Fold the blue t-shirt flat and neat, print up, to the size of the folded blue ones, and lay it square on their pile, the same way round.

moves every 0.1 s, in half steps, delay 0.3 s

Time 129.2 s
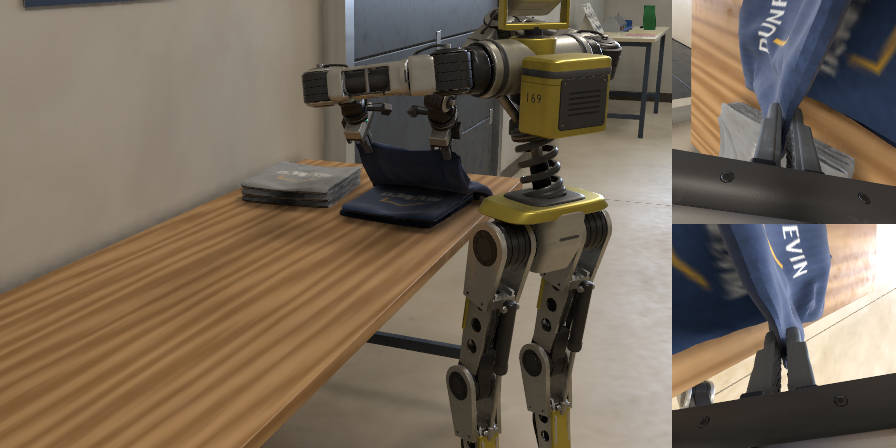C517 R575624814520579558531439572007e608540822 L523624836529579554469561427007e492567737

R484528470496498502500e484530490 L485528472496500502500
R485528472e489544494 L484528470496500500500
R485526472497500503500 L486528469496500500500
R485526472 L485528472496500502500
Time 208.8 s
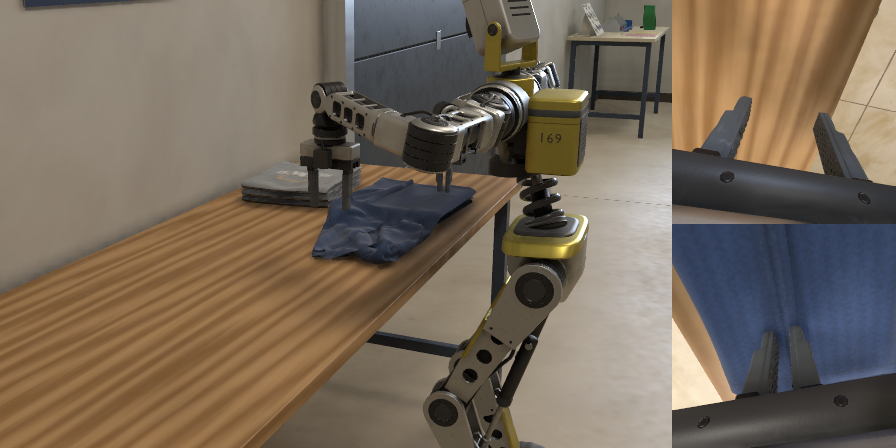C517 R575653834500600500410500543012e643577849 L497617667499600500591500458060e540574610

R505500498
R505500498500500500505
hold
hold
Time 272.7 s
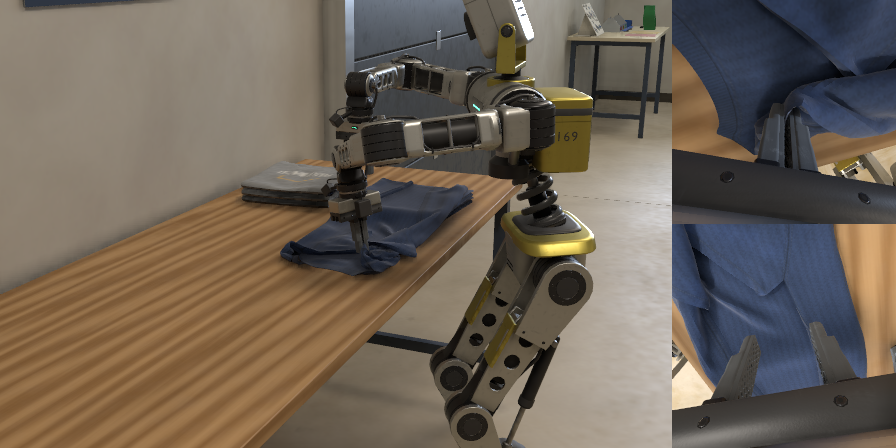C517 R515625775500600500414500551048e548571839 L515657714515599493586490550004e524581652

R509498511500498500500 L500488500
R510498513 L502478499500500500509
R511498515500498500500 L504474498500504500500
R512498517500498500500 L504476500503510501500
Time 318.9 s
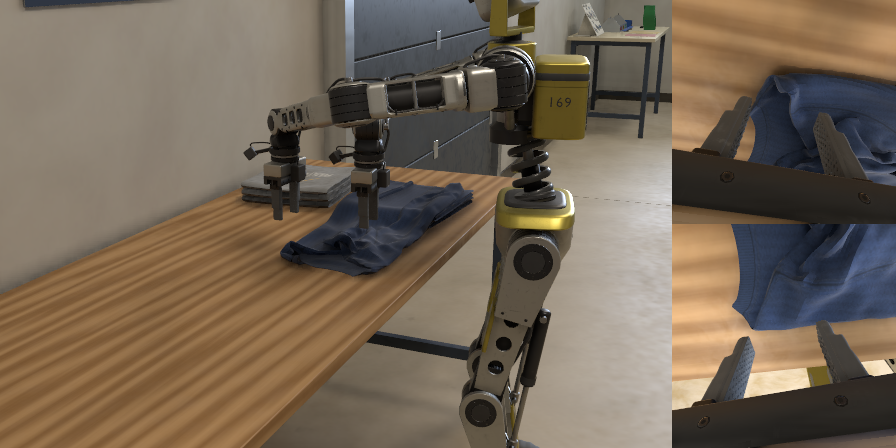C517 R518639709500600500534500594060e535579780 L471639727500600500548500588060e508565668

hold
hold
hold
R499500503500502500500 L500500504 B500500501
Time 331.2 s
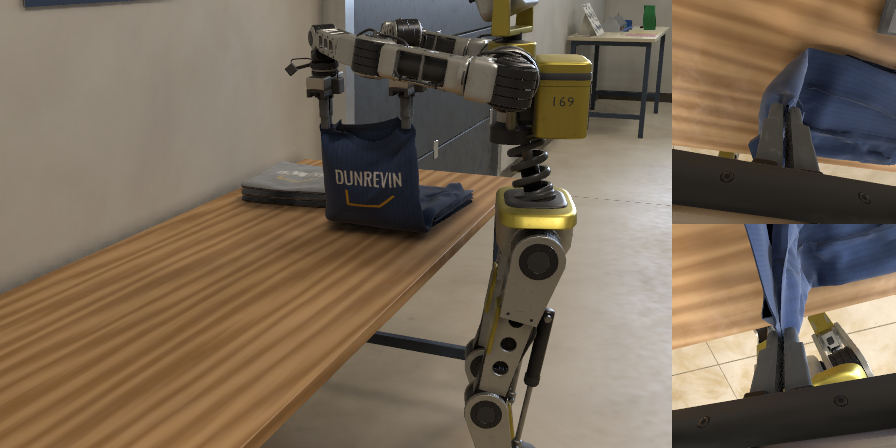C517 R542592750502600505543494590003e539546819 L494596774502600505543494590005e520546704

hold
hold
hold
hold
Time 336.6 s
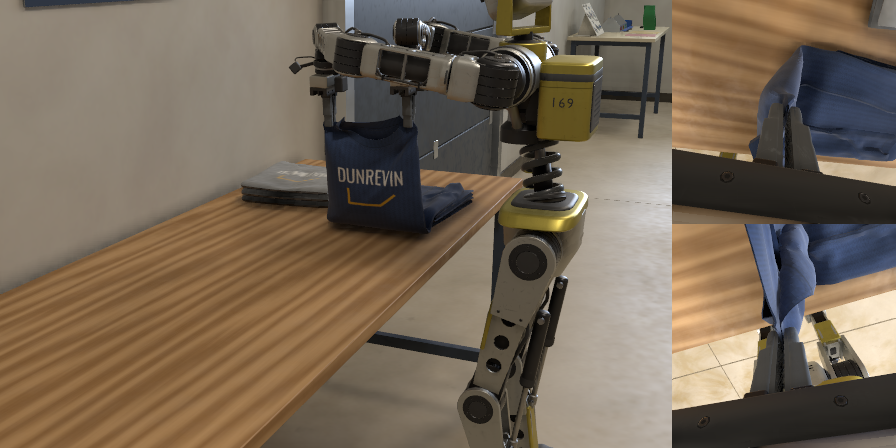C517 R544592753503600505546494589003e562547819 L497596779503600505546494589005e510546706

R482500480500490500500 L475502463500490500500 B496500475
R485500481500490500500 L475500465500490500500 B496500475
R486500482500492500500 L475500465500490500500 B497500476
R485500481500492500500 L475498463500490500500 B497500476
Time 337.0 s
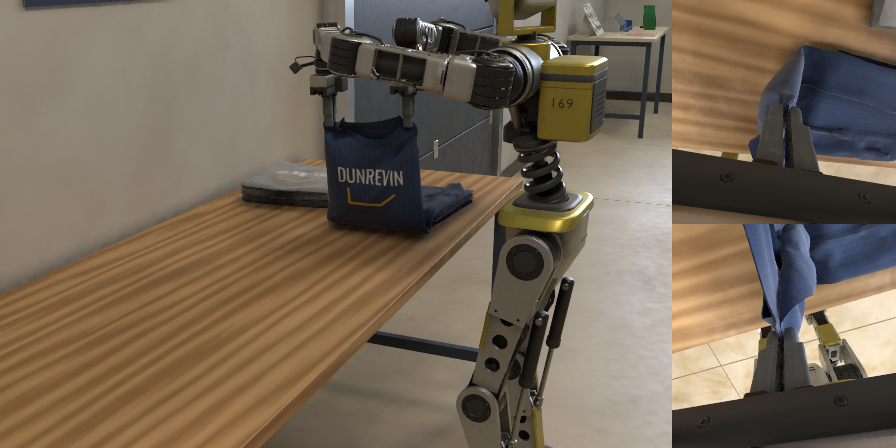C517 R544592753503600505546494588003e568546817 L497596779503600505546495588005e507545705

R484500479500490500500 L475500463500490500500 B496500477
R484500479500490500500 L475500465498490501500 B496500477
R485500481500490500500 L477500464498490501500 B497500478
R485500481500490500500 L476500467500492500500 B497500478
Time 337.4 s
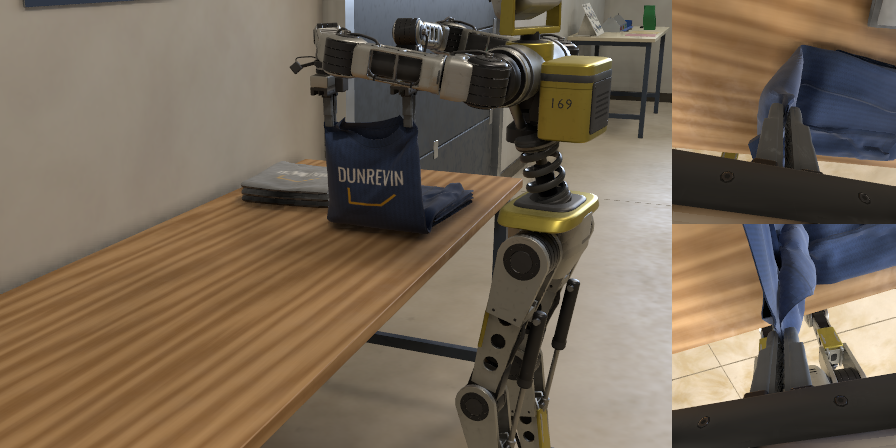C517 R544592753503600505547494588003e573546815 L497596779503600505546494589005e505545705

R485500481498492501500 L476500467500492500500 B497500479
R486498482498492501500 L479498468500492500500 B497500480
R487498482500492500500 L479498468500492500500 B497500481
R487500482500492500500 L480500470500492500500 B497500481
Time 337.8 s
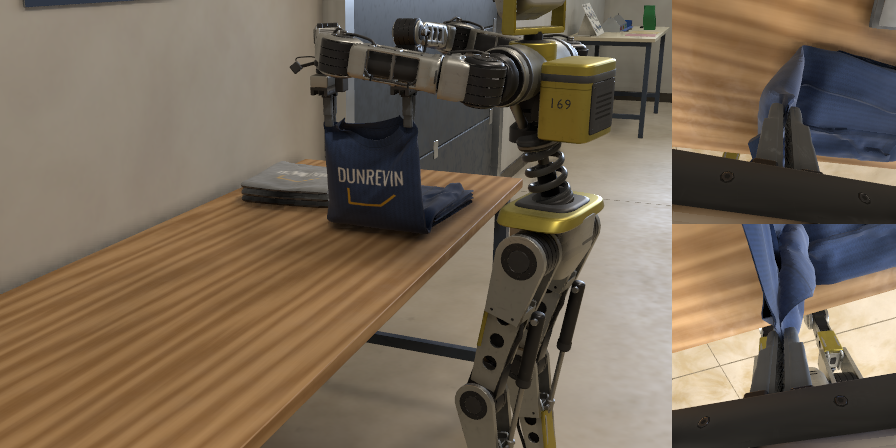C517 R544592753503600505546494589003e578546812 L497596779502600505546495589005e503546705

R488500483500492500500 L480500470500492500500 B497500482
R489500485500494500500 L481500473500492500500 B498500484
R488500483500494500500 L481500473500492500500 B498500485
R488500483500494500500 L482500475498492501500 B498500486
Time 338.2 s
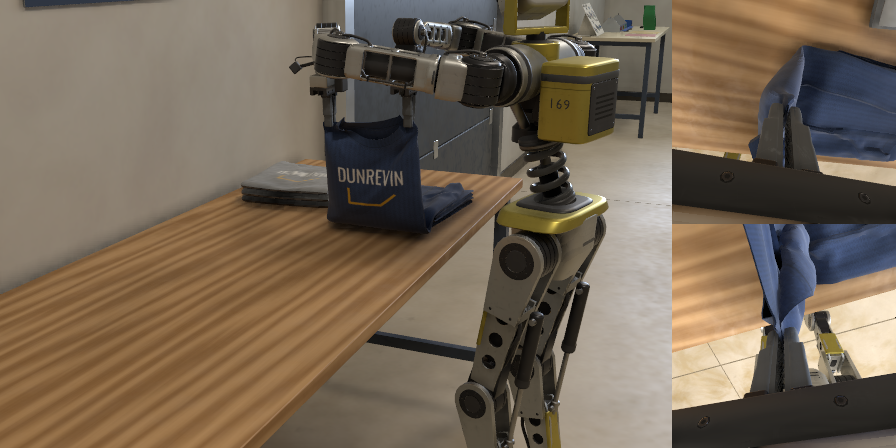C517 R544592753503600505546494589003e582546810 L497596778502600505546495589005e501546704

R490500487500494500500 L485500476498494501500 B498500487
R492500488500494500500 L488500479500496500500 B498500489
R491500489500494500500 L487500480500494500500 B498500490
R492500488 L489500481 B499500491
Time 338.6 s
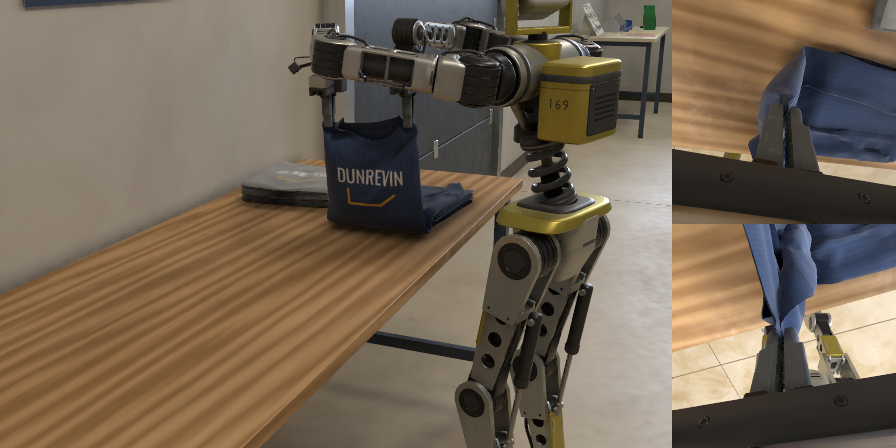C517 R543592752503600505545494589003e584546807 L496596777502600505545495589005e499546703

R494498492500496500500 L490500483500496500500 B499500493
R495498494 L492500486500496500500 B499500494
R497500493500496500500 L492500488500496500500 B499500495
R497500493 L494498492
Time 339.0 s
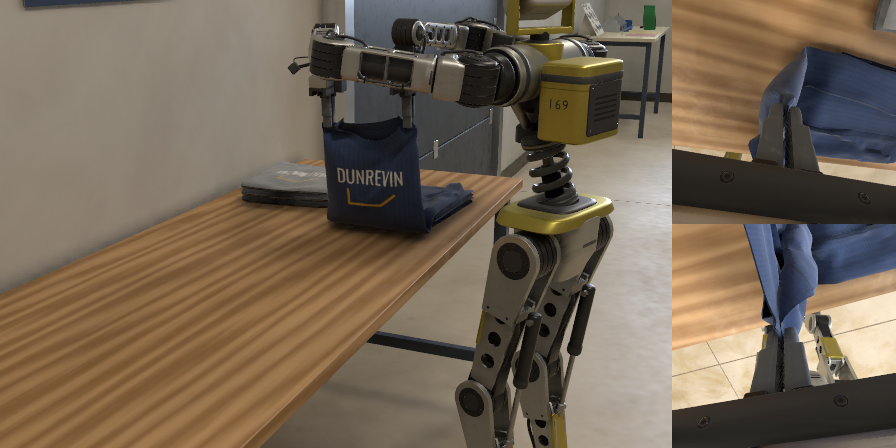C517 R543592752503600505544494589003e586546805 L496596777502600505544495590005e498546702

R498500495 L495500494500498500500 B500500499
R498500496 L497500493
R499500498500498500500 L498500495
R499500498
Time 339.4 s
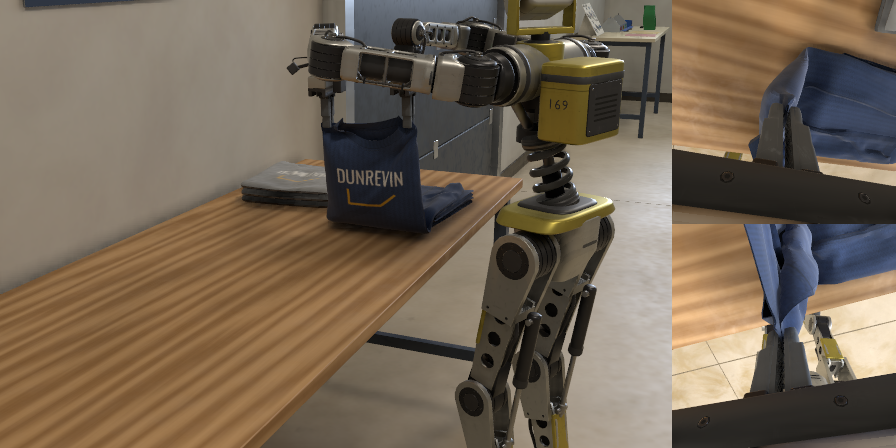C517 R543592751503600505543494590003e587546804 L495596775502600505543495590005e498547701

hold
L499500498
hold
hold
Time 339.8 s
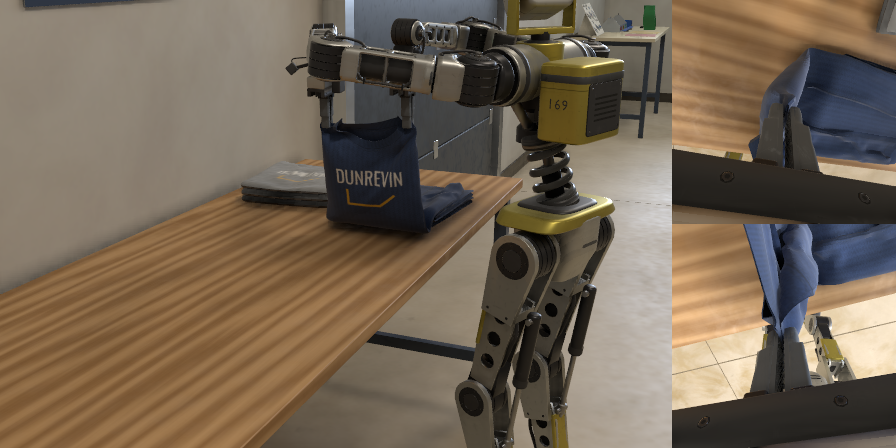C517 R543592750503600505543494590003e586546803 L495596774502600505543494590005e498547700

hold
R500500500
hold
R502492505 L502492505
R507484515498500501500e513480514 L506484513498500501500
R510476522e521468521 L509476520
R513474525498500501500e521474521 L511472524496500502500
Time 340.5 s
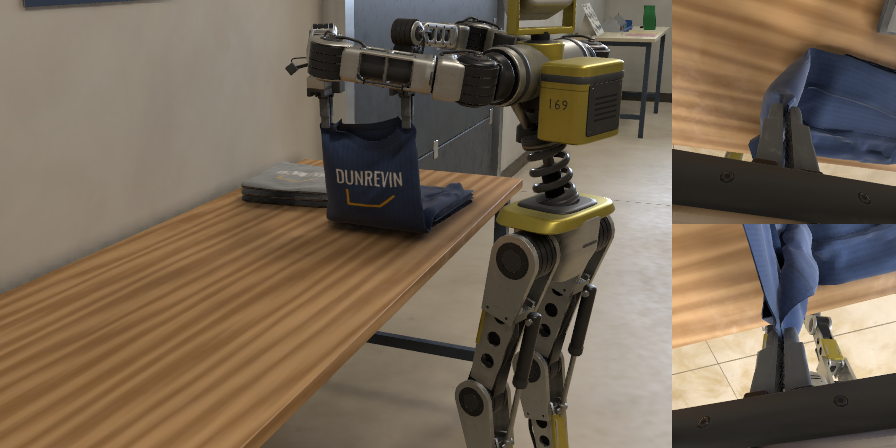C517 R542592750503600505543494590003e586546803 L495596774502600505543494590005e497547700

R515472528496500502500e522482525 L512470527496498502500
R515470533 L514472531496498502500
R519468537496498502500 L516470536497500503500
R521470541496498502500 L518470540496500502500
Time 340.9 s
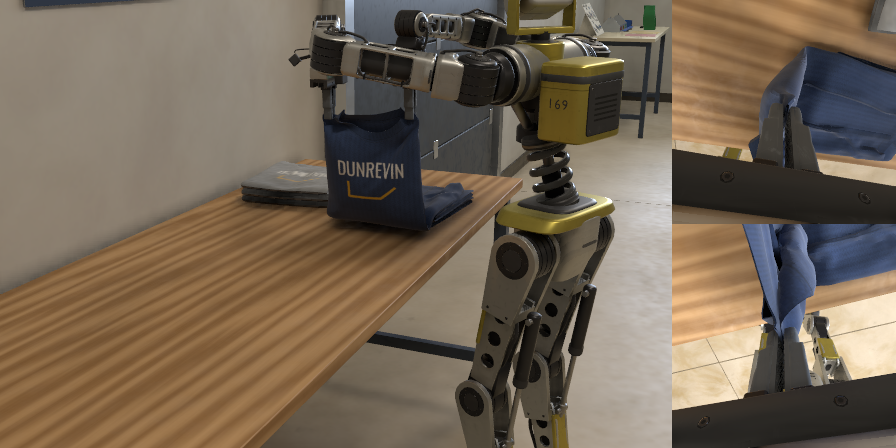C517 R545587755501600503543496590003e590541807 L497590779502600503543496590005e499544704

R523472547 L520472544496500502500
R522476549497500499500e543474533 L521476547
R524478553e547472531 L525478550
R526478554 L526480552
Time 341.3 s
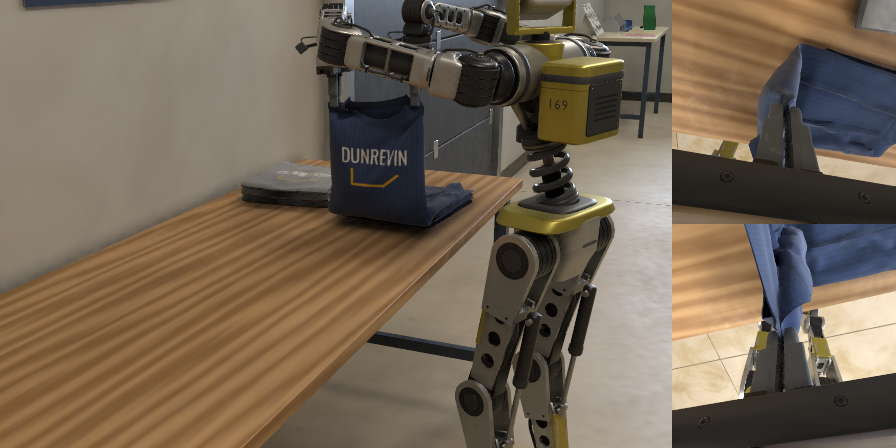C517 R549580764500600501542499591003e596538814 L500584787501600501543499591005e503541714

R527484556 L526486554
R525492557 L525492555
R526500552498500501500 L523500551499498503500
R524506548 L521506547
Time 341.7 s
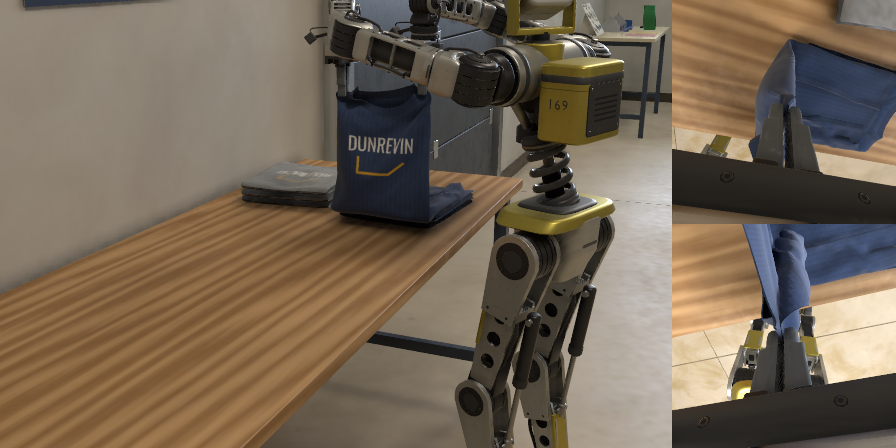C517 R554576775500600500542500591003e606534822 L506579798500600500543500590005e509538726

R523512547498500501500 L522510545496500502500
R520514544 L521514541
R519516537498500501500 L518516536
R517516534 L515516533499500503500
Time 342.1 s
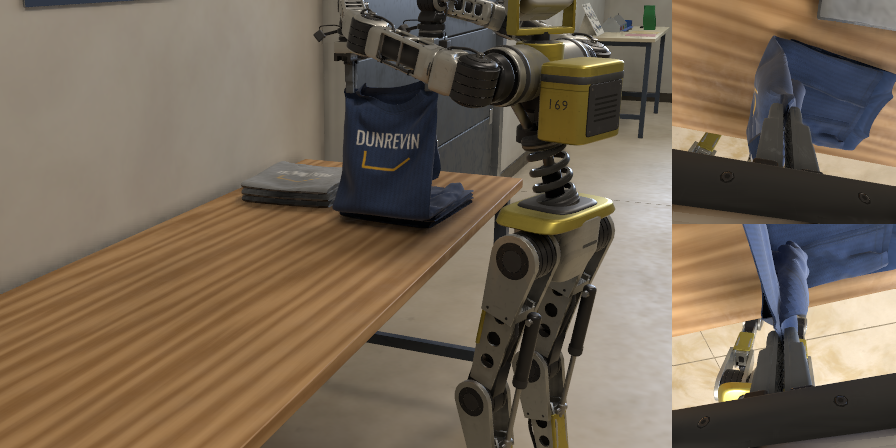C517 R559576786499600499542502591003e615536828 L511580809500600499542501591005e519538738

R513516529498500501500 L510516528
R511514524 L510516522
R508510512 L508510512
L502502504498500501500
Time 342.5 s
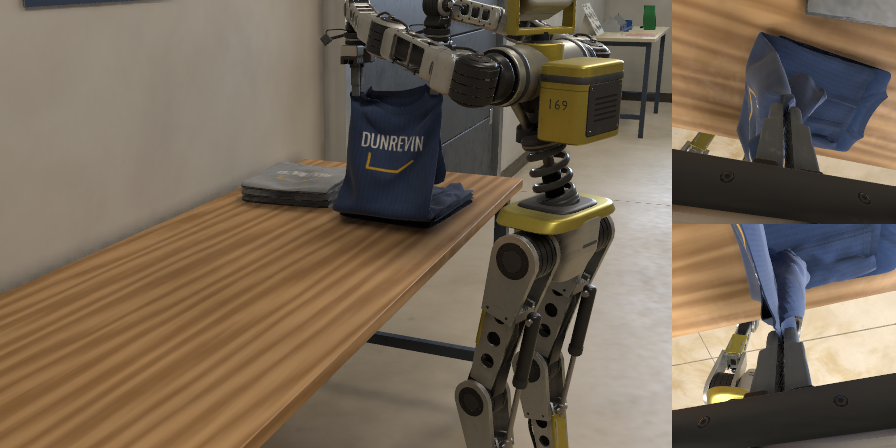C517 R563579795498600498542503591003e623540833 L514583816499600497542503591005e530540748

R500500500
hold
L500500500
hold
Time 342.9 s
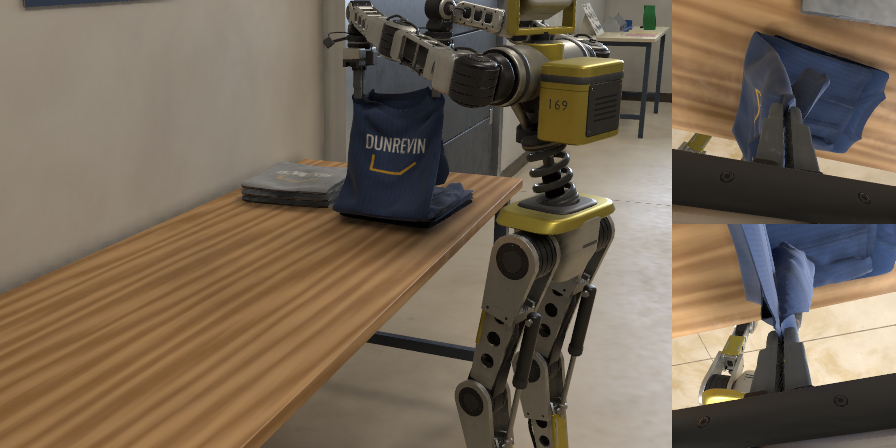C517 R564581797498600497542503591003e626542835 L515585819499600497542503591005e537542752

hold
hold
hold
hold
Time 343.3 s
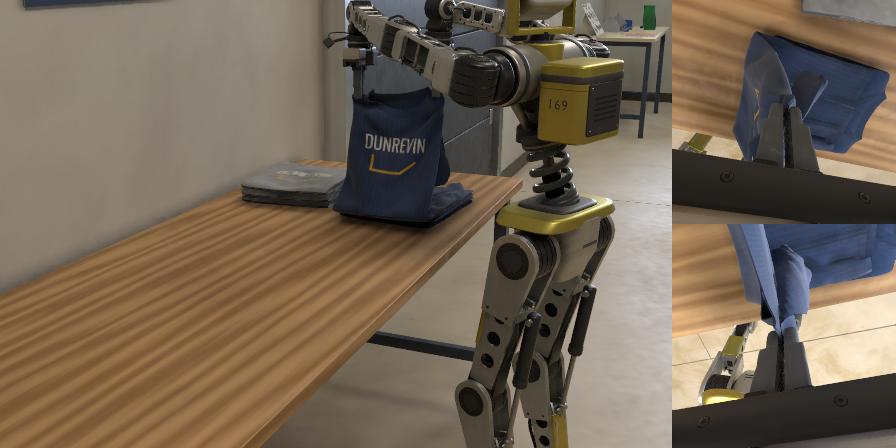C517 R564581797498600497542503591003e626542835 L515585819498600497542504591005e538542753

hold
hold
hold
hold
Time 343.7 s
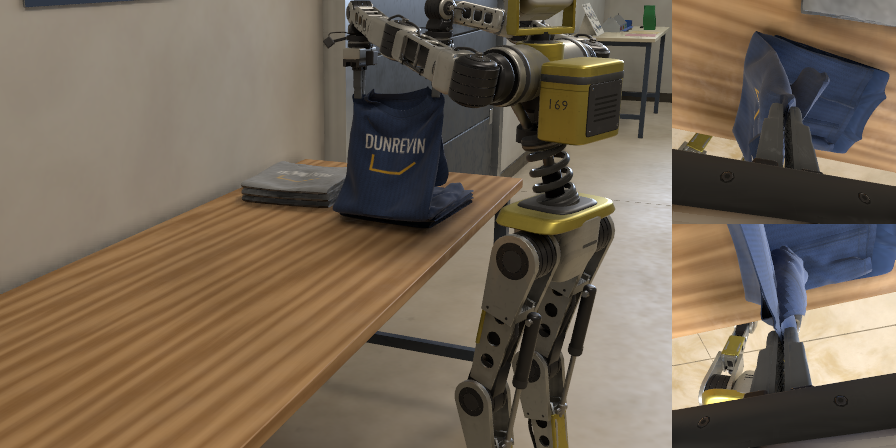C517 R564581797498600497542503591003e626542835 L515585819498600497542504591005e538542753

hold
hold
hold
hold
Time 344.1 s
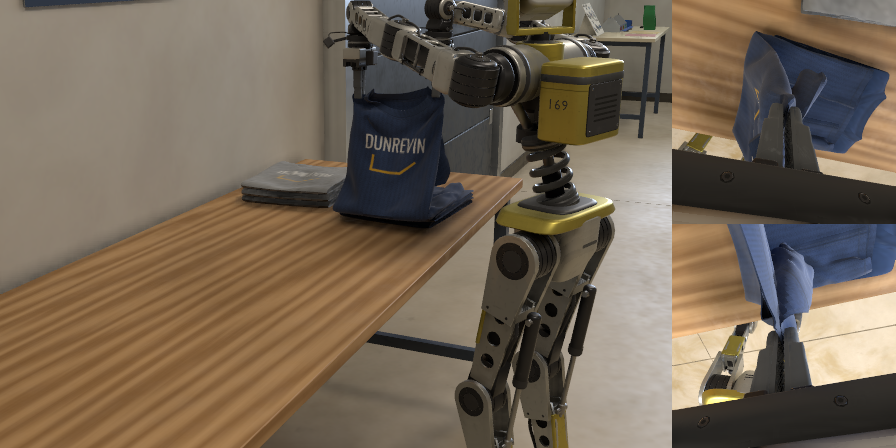C517 R564581797498600497542503591003e626542835 L515585819498600497542504591005e538542753

hold
hold
hold
hold
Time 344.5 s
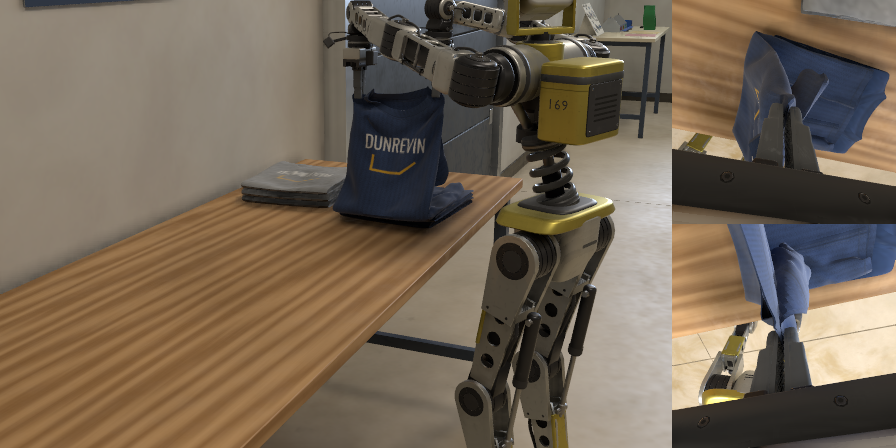C517 R564581797498600497542503591003e626542835 L515585819498600497542504591005e538542753

hold
hold
hold
hold
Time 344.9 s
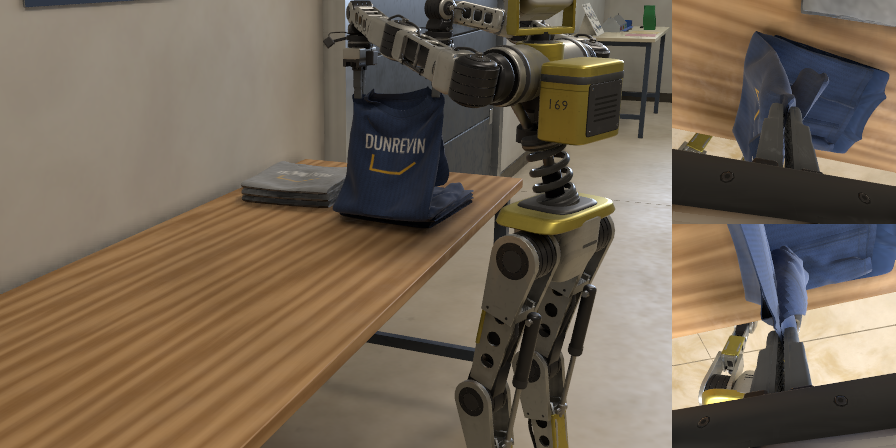C517 R564581797498600497542503591003e626542835 L515585819498600497542504591004e538542753

hold
hold
hold
hold
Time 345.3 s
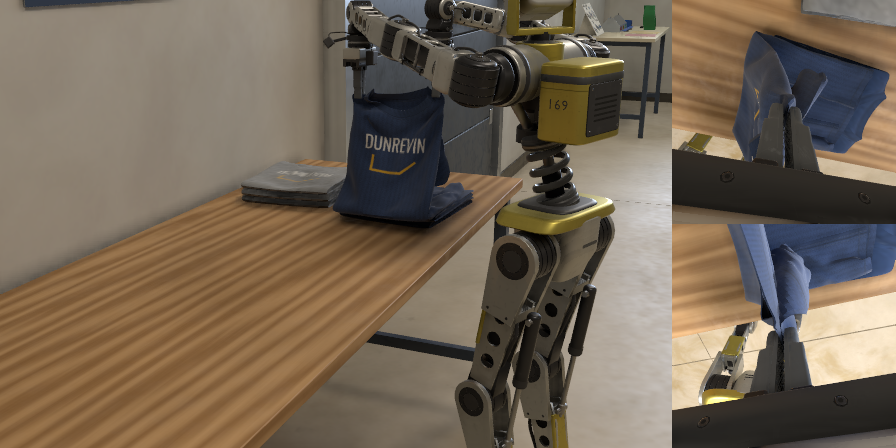C517 R564581797498600497542503591003e626542835 L515585819498600497542504591005e538542753

hold
hold
hold
hold
hold
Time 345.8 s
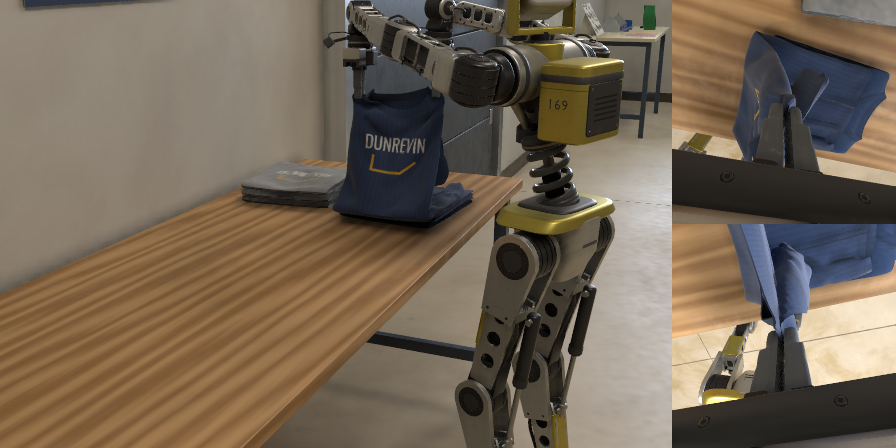C517 R564581797498600497542503591003e626542835 L515585819498600497542504591005e538542753

hold
hold
hold
hold
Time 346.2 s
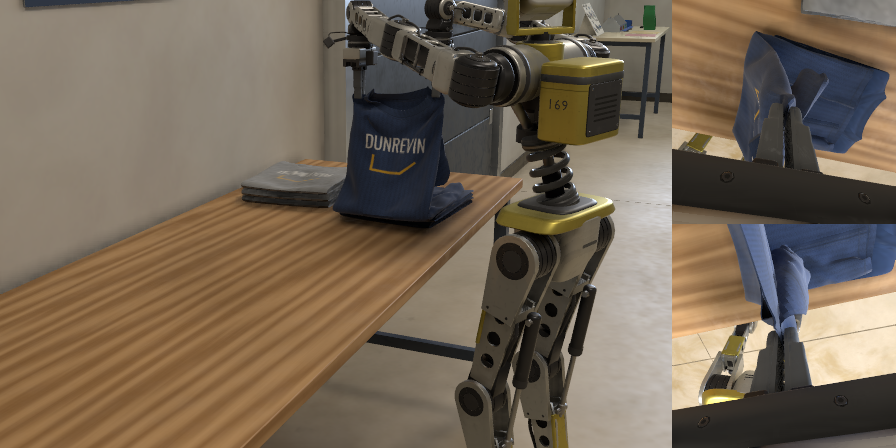C517 R564581797498600497542503591003e626542835 L515585819498600497542504591005e538542753

L499500498
R497498499 L498500496 B500500499
L497500497500498500500 B500500497
R498500496 L497500497 B500500495
R498500496500498500500 L498500496 B500500493
R496500495 L495500494500498500500 B500500492
R492500497500498500500 L490498492 B500500490
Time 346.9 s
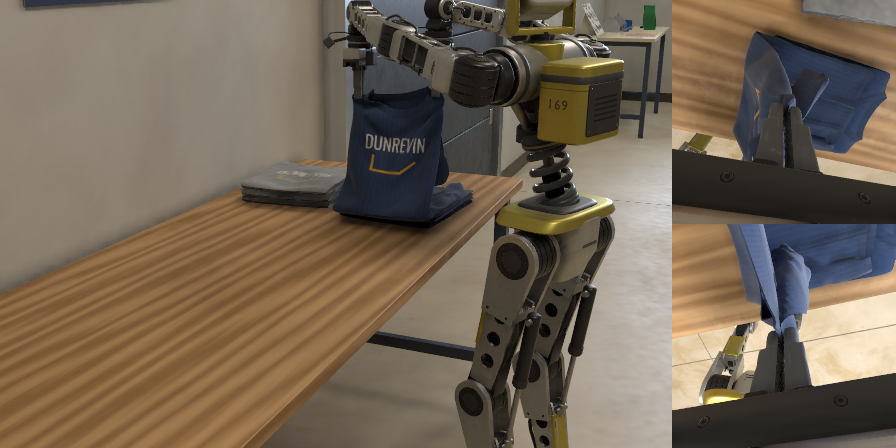C517 R564581797498600497542503590003e626542834 L515585819498600497542504591005e536542752

R491500495500496500500 L488498488500496500500 B500500488
R490500493 L487500486 B500500487
R488500492500496500500 L484500483500496500500 B500500486
R484500490500494500500 L480500480500494500500 B500500484
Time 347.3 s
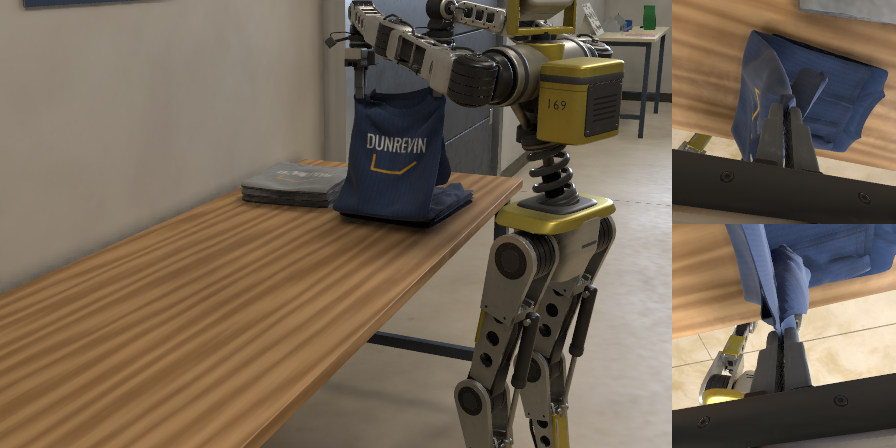C517 R565581798498600497543503590003e628542834 L517585820499600497543503590005e534542753

R484500490500494500500 L480500480500494500500 B500500483
R484500490498494501500 L479500479500494500500 B500500482
R483500488498494501500 L476500476500494500500 B500500481
R480500485500494500500 L473500475498492501500 B500500480
